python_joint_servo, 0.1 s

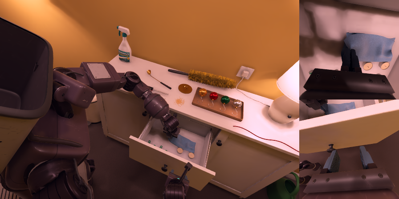R joints 57 79 -43 123 -133 34 -157, 662 -221 150, 50 49 -71, 71 -71 1, 56. L joints 102 39 -83 78 -124 70 -68, 787 56 50, 26 10 -96, 63 -77 9, 2. Torso joints 72. Camera 360 -423 972, 31 64 -71, 93 -36 8
right.servo_j([0.999, 1.385, -0.754, 2.140, -2.318, 0.590, -2.737])
right.gripper.move(0.056)
left.servo_j([1.779, 0.682, -1.448, 1.365, -2.161, 1.225, -1.194])
left.gripper.move(0.002)
torso.move(0.072)

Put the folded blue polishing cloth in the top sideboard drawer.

left.servo_j([1.764, 0.737, -1.453, 1.474, -2.320, 1.139, -1.101])
left.gripper.move(0.000)
